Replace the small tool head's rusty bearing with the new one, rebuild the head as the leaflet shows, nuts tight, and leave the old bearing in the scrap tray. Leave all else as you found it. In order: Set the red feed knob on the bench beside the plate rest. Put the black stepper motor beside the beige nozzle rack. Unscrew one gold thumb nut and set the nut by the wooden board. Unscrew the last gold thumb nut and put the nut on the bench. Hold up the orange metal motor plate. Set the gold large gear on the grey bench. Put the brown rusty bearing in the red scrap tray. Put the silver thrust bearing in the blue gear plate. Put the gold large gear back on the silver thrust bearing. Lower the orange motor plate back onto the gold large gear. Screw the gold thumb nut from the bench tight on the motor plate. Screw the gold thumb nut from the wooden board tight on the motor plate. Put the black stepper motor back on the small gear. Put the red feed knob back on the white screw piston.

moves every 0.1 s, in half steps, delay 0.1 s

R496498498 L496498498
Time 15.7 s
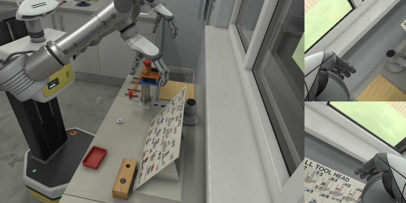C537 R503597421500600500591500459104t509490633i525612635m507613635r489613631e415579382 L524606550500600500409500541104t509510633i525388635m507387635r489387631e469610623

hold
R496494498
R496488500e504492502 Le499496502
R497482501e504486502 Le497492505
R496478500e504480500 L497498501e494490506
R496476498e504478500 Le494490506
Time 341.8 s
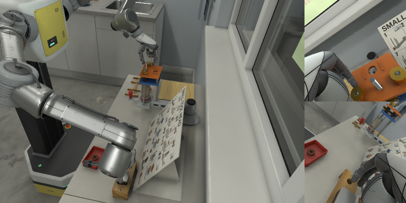C537 R483670373500600500519500598058t513514634i525588636m507588635r489543572e411582380 L504629506500600498400499496018t515473634i516425635m507453580r489457571e481545591

L495500502506400501500e494486392
L495496502504418500500
L495496502504452500500
hold
L497500505502496501500
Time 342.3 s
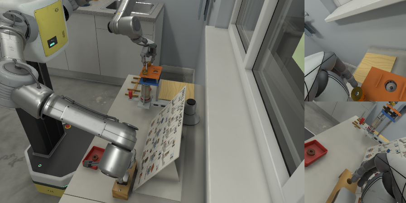C537 R483671373500600500519500598058t513514634i525588636m507588635r489543572e411582380 L504628506501600499433500426018t515473634i516425635m507453580r489457571e480543570

Li500501500
Lt501496500i500504500
L497498501
Li500504500
Lt500497500i500504500
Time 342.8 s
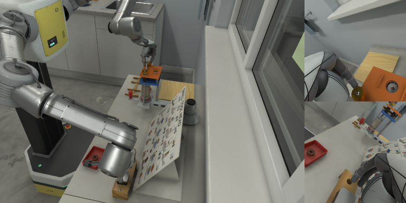C537 R483670373500600500519500598058t513514634i525588636m507588635r489543572e411582380 L504629507500600500434500425014t515471634i516427635m507453580r489457571e480543569

Li500504500
Lt500501500i500501500
Lt500496499i501505499r500500499
Lt501490498i502510497m500500497r500500497
Lt501487497i502514496
L497498501500504500500t501488497m500500496r500500497
L499498502500524500500t501487497i501514496m500500497r500500497
L499498502500548500500t501487497m500500497r500500497
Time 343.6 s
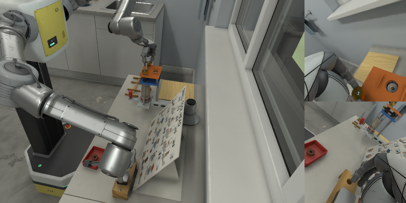C537 R483670374500600500519500598058t513514634i525588636m507588635r489543572e411582380 L504629507500600500433500426010t516468634i517430635m507453577r489457568e480543569

L498498504500578500500t501488497m500500497r500500497e502496560
L498500504498602499500t501488497m500500497r500499497
L498498504497614501500t501488496m500500497r500499497e498508606
L498498504497618501500t501488497m500500497r500499497
L496500503497616501500t500488497m500500497r500499498e488518612
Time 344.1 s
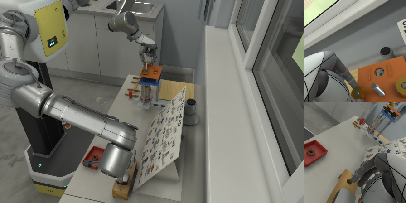C537 R483670374500600500519500598058t513514634i525588636m507588635r489543572e411582380 L504628507500600501401500489010t516468634i516430635m507453572r489456563e480542586

L496500503497616501500t500488497m500499497
L496500503497618501500t500488497r500498499e479502577
L496500503497612501500t500488497
L496498503496584503500t500488497
L496498503496554503500t500489497
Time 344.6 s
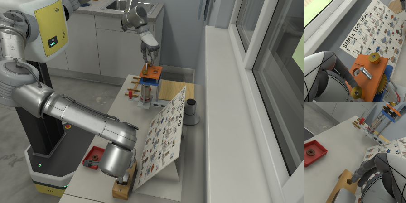C537 R483670374500600500519500598058t513514634i525588636m507588635r489543572e411582380 L504629507501600501440499580010t516467634i516429635m507452568r489454561e476542608

L496500500497538501500t500489497
L495500502499534502500t500489497
L498498504499532502500t500488497
L499498502500532500500t500489497e495464454
L497500501501536498500t500489497
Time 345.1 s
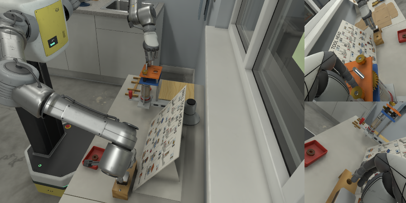C537 R483670374500600500519500598058t513514634i525588636m507588635r489543572e411582380 L504629507500600500475500597010t516467634i516430635m507452568r489453560e472530601

L496500500502550501500t500488497
L498500504501566503500t500486496
L495498504501578503500t500486496e540622510
L495498502501594503500t500487496e537600470
L496498500501608503500t500488497
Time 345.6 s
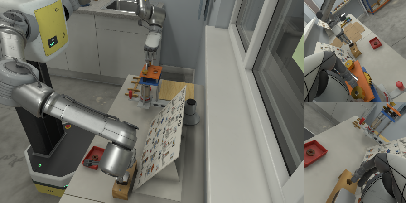C537 R483670374500600500519500598058t513514634i525588636m507588635r489543572e411582380 L505629507501600500524499597010t516467634i516430635m507452568r489453560e479549606

L496498500500616504500t500488497e535574405
L495500502501616503500t500487497
L495498502503602504500t500487496
L495498502504582502500t500490497i502511497e509522405
L495498502504550502500t500497499i501504499
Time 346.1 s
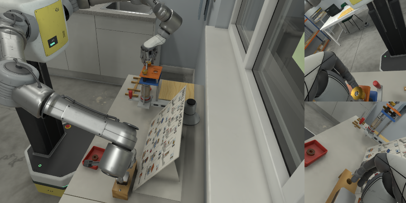C537 R483670374500600500519500598058t513514634i525588636m507588635r489543572e411582380 L504629507500600499593500536011t515468634i516430635m507452568r489453560e486565587

L495498502503522499500t500500501i500499500
Lt500501500
L498498504502496501500i500499500
L498498504502476501500i500499500
L498498504500450500500t500501500i500497500
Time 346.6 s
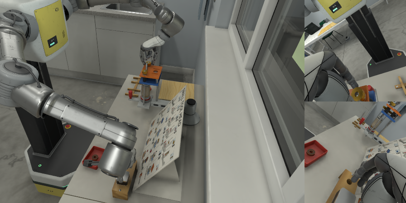C537 R483670374500600500519500598058t513514634i525588636m507588635r489543572e411581380 L504629507500600500599500515015t515471634i516429635m507452568r489453560e486566580

L497498505500420500500t500503500i500496500e493482569
L497498505498398499500i500497500
L497498505498386499500m500501502r500501502e477460599
L497496505498384499500m500501506r500501505e471442584
L498496504498394499500m500502508r500501506e467424557
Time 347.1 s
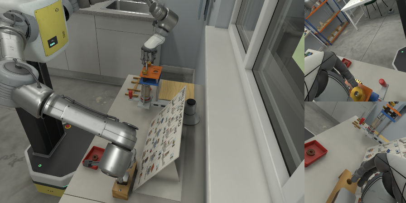C537 R483670374500600500519500598058t513514634i525588636m507588635r489543572e411581380 L504629507500600501564499577019t515474634i516425635m507452568r489454561e483559598

L497498501496406498500m500501508r500501506e465406522
L497498501496420498500m500500503r500501505
L497496501495440497500m499500502r500502504
L497496501496460498500i499498500m499499502r500501502e473416452
L499498502498468499500e480438457
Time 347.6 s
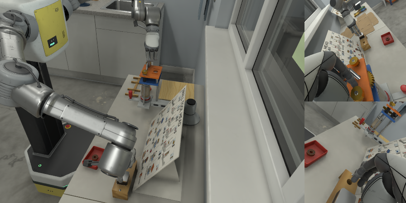C537 R482670374500600501519500598058t513514634i525588636m507588635r489543572e411582380 L504629507500600501491499600018t515474634i516426635m507454577r489456570e474535603

L495498504500470500500m500499502
L491500504500470500500r500500501
L494502506498470499500i500501500m500500501
L500500504498466499500
L499500502500442500500
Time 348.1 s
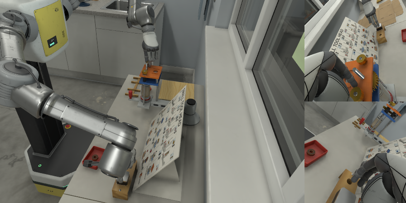C537 R483670374500600500519500598058t513514634i525588636m507588635r489543572e411582380 L504629507500600501464499593019t515474634i516424635m507453580r489457571e473534604

L498498499500410500500e522554501
L498498499498388499500
L498496499499384497500e524512429
L497498501499396497500e518494410
L497498501502414496500
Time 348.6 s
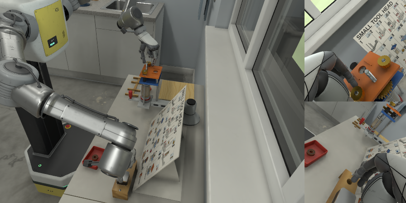C537 R483670374500600500519500598058t513514634i525588636m507588635r489543572e411582380 L504629507499600499408499540019t515474634i516425635m507453580r489456571e478544601

L496500503503444499500
hold
L497498505503496499500
L497498505t500499500i500501500
Lt501496500i500505500
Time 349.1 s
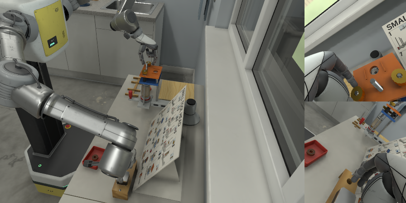C537 R483670374500600500519500598058t513514634i525588636m507588635r489543572e411582380 L504629507500600499400500499019t515474634i516425635m507453580r489456571e480542590

L497500501t501495500
Li500505500
Lt501496500i500501500
hold
Lt500497499i501506498
Lt500493498i501513497m500500497r500500497
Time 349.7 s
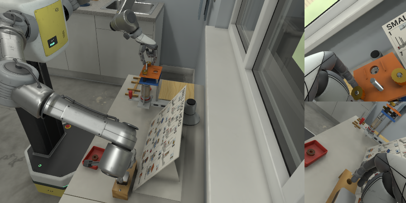C537 R483670374500600500519500598058t513514634i525588636m507588635r489543572e411582380 L504629507501600500400501499012t515469634i516427636m507453580r489456571e480542589

Lt501488496i502517495
Lt501487497i502516496m500500496r500500497
Lt501487497m500500497r500500497
Lt501487497m500500497r500500497
Lt501488497m500500497r500500497
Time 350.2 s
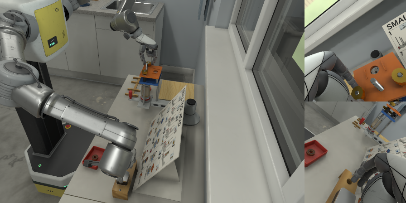C537 R483670374500600500519500598058t513514634i525588636m507588635r489543572e411582380 L504629507501600500400501499010t516468634i516429635m507453575r489456567e480542589

Lt501488496m500500497r500499497
L497498501500518500500t501488496m500500497r500499497
L498498504500542500500t501488496m500500497r500499497
L498498504499574502500t500488497m500500497r500499497e491510568
L498498504499600502500t500488497m500499497
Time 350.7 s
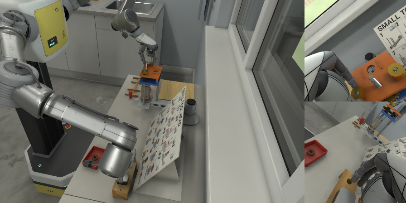C537 R483670373500600501519500598058t513514634i525588636m507588635r489543572e411582380 L504629507500600501402500519010t516467633i516429636m507453570r489455562e480543593

L497498505499612502500t500489497r500499499e480502576
L497500505497614501500t500489497m500499499r500499499
L498498504497590501500t500489497e482466513
L498498504497560501500t500490497
L499498502497540501500t500490497
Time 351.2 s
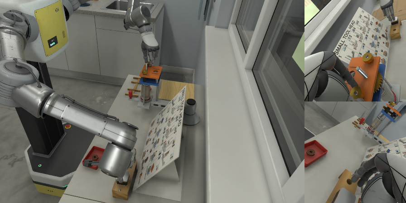C537 R483670374500600500519500598058t513514634i525588636m507588635r489543572e411582380 L504629507500600501453499588010t516467634i516429636m507452568r489454560e475540607

L496498503499534502500t500489497
L500498504499532502500t500489497i503516495e484436440
L501498503500532500500t500489497e494464456
L499498502499534497500t500489497
L495500502501548498500t500487497i502515496
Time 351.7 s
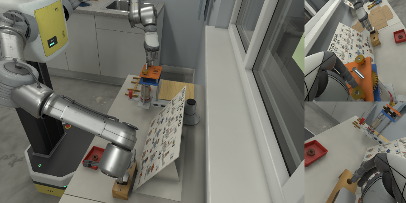C537 R483670373500600501519500598058t513514634i525588636m507588635r489543572e411582380 L505629507500600500481500598011t516468634i516430635m507452568r489454560e472528599

L494500503502562501500t500487496
L494498503501572503500t500487496
L495498502501586503500t500488497
L495498502502604501500t500489497
L497498501501614503500t500488497e536584415
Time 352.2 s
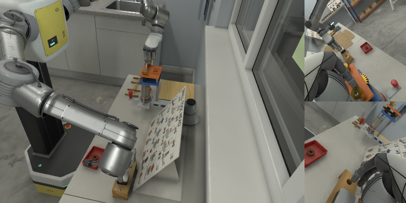C537 R483670374500600500519500598058t513514634i525588636m507588635r489543572e411582380 L504629507500600500541500591011t516468634i516429636m507452568r489454560e480553606

L502498501501618503500t500487497
L500498500502610501500t500487497e522540387
L496498503502594501500t500488497i503514496
L494498506504564500500t500494498i501506498
L495498509504530500500t500500499i500499500
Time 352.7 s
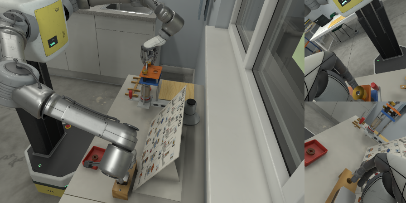C537 R483671373500600501519499598058t513514634i525588636m507588635r489543572e411581380 L504629506499600498598501522011t515469634i517431635m507452568r489454560e486566584

hold
Lt500499500i500498501
Lt500499500i500498500
Lt500501500i500498500
Lt500504500i500494500m500500501r500501501
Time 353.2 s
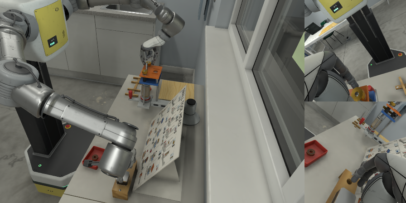C537 R483670374500600500519500598058t513514634i525588636m507588635r489543572e411581380 L504629507499600500599501515014t515471634i516429636m507452568r489454560e486567580

Lt499506500i500495500m500501506r500502505
Lt500503500r500501507
Lm500500507r500500507
L496490503m500500506r500501506e498490490
L496478503m500500506
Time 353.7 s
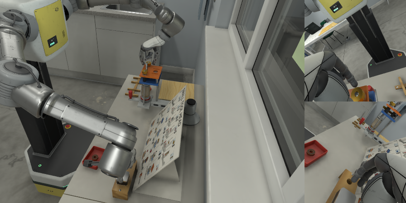C537 R483670374500600500519500598058t513514634i525588636m507588635r489543572e411581380 L504629507499600500599501515021t514475634i516423636m507453575r489455568e486567580

L498462504
L498450504r500500501
L498454504
L497462501
L497476501
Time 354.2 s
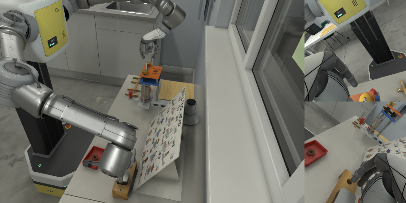C537 R483670374500600500519500598058t513514634i525588636m507588635r489543572e411582380 L504619507500600500599500515021t514475634i516423636m507453580r489456571e486562580

hold
L498498504
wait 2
Lt500502500i500498500m500500501
Lt498509502i501489502m499499514
Lt496522502i503477502m498486537
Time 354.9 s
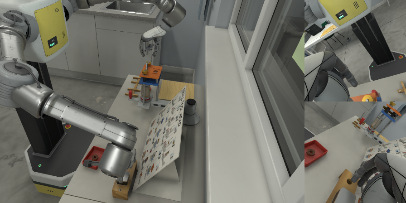C537 R483670374500600500519500598058t513514634i525588636m507588635r489543572e411582380 L504617507499600500599500515023t514476634i516422636m507453581r489456571e485561580

Lt495529500i507472500m498457550
Lt496525497i506479497m500439537
Lt498514497i506488497m502452516
Lm502474502
hold
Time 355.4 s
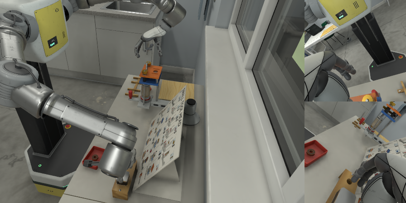C537 R483670374500600500519500598058t513514634i525588636m507588635r489543572e411582380 L504617507499600500599500515102t509509633i525389635m506393635r489456571e485561580

Lt500498500i501500500m501500500
R496504503 L499498511500496500500t501494501i500506501m500506500
R496516503 L499498522500490500500t501491501i500510501m500509500
R496528503 L503498538500480500500t502490500i500512500m500511500e496494541
R498534504500498500500 L506496553500470500500t502490500i500511500m500511500e492488562
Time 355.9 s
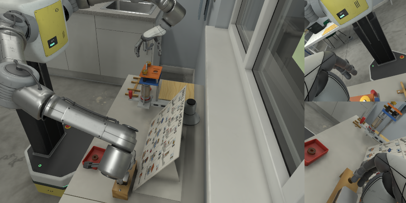C537 R482673373500600501519499598058t513514634i525588636m507588635r489543572e411583380 L504617509499600500598500520090t510502634i526397636m507396635r489456571e485561583

R497532505 L507496563498464499500t502490500i500510500m500511500
R495528504 L507496567498462499500t502490500i500510500m500510500
R496518503498500499500t501504500i500496500m500496500 L506496566500462500500t502490500i500510500m500511500
Rt501505500i500495500m500495500 L505498564499462502500t501497500i500504500m500505500
Ri500495500m500495500 L505506559499462502500t501496500i500504500m500504500e477496569
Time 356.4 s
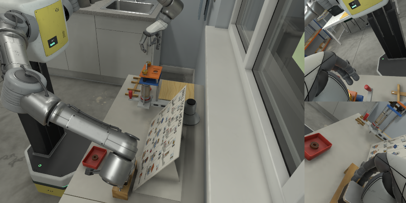C537 R482680374500600501518499598054t513516634i525586636m507586635r489543572e413589382 L507616525500600500586500550057t513487634i526413636m507413635r489456571e482558603

Rt501504500i500495500m500495500 L505512555500462500500t500501500i500501500m500501500
Rt501504500i500495500m500495500 L504518548500462500500t500493499i500505499m500504499r500500499
Rt501504500i500494500m500495500 L502526539500462500500t500499500i500501500m500501500r500500501
Rt501504500i500494500m500495500 L500536534498460499500t500496500i500502500m500502500
Rt501504500i500497500m500495500 L499544527498462499500t500500501i500498500m500499500r500500501e480508542
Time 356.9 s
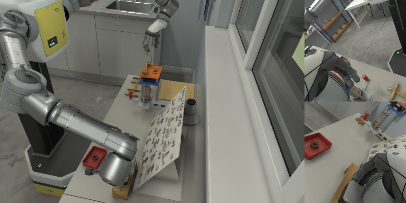C537 R482680374500600500518500598041t514522634i525578636m507578635r489543572e413589382 L508622537499600501564500577050t513483634i526416635m507416635r489456571e475557620

Rt500506499i500497499m500497499r500500499 L499552520498462499500i500499500m500499500e485512533
Rt501517496i499492498m500493497r500500497 L497558514500462500500t500501500e486510526
Rt502528492i499487496m499488495 L496562512500462500500
Rt502529492i498486497r500500497 L497562510498462499500
Rt503529492i498485497m499486496r500500497 L495562509499462497500
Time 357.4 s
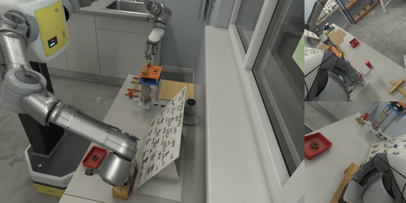C537 R482681374500600500518500598037t514524634i526576635m507577635r489543569e413589382 L508636541499600501534500594051t513483634i526415635m507415635r489456572e471559630

Rt502528492r500500497 L494564511499460497500
Rt502528491i499485496r500500497 L497562510499460497500e496504507
Rt502529491r500500497 L497564510498462499500e499500502
Rt502529491r500501497 L497562510499462497500e502498496
Rt502529492r500501497 L497564510501462498500
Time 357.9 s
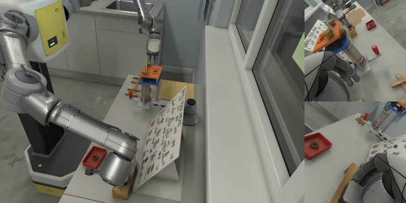C537 R482680374500600500518500598036t514524634i526576635m506576635r489544564e414589382 L508653543499600500499500600051t513483634i526415635m507415635r489456572e469561633

Rt502529492 L495562509499462497500
Rt502529491r500501498 L493562505498464499500
Rt502529491 L491560504498466499500
Rt502529491r500501499 L496558507499466497500
Rt502529491r499502499 L499552506499468497500
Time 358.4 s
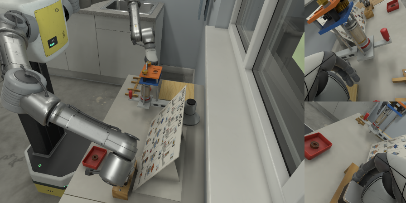C537 R482680374500600500518500598036t514524634i526576635m506576635r489545561e413589382 L507669544499600501467499594051t513483634i526415635m507415635r489456572e468571636

Rt502529491 L500546504499470497500
Rt502529492 L499544502499472497500
Rt502529492 L499542502499474497500
Rt502529492 L499538502499478497500
Rt502529491 L502530501499482497500
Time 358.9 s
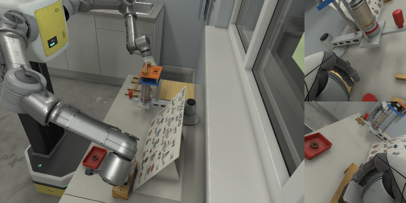C537 R482680374500600500518500598036t514524634i526576635m506576635r488547560e413589382 L507681545499600500444499583051t513483634i526415635m507415635r489456572e463593641

Rt502529491 L499518502499488497500
Rt502529491 L499508502
Rt502529491
Rt502529491
Rt502529492
R499486502t502529492 L497506501
